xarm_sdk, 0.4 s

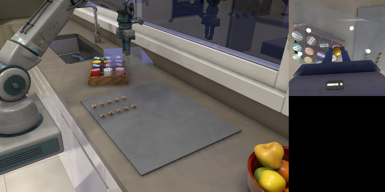R 642 257 157, 1 0 -100, -1 -100 0, 27. Base. Camera 12 -847 563, 49 74 -46, 83 -56 0
arm.set_servo_cartesian([642.0, 256.7, 157.4, 179.9, -0.3, -0.3])
arm.set_gripper_position(210)
base.move(0.0, 0.0, 0.0)

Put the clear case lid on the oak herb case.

arm.set_servo_cartesian([601.7, 348.0, 151.4, 180.2, -0.3, -5.9])
arm.set_gripper_position(125)
